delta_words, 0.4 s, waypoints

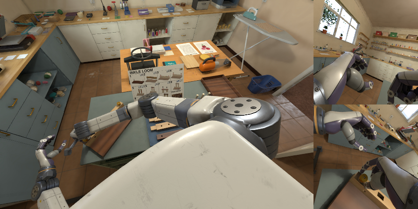R -440 656 193, -4 100 -2, -95 -3 31, 9, tips -1 30 125, 30 63 125, 7 45 69, -10 42 62, -22 41 55. L -553 604 174, 12 31 94, 79 55 -28, 46, tips 15 -16 124, 20 -77 125, 4 -77 125, -13 -78 121, -28 -80 109. Base. Camera 1611, 0 83 56, 100 0 0

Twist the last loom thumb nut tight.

R right 0 close 9t511512499i494487498m500500500r500500500l500500499 L right 0 open 1t500500500m500500500r500500500l500500501 B500500500
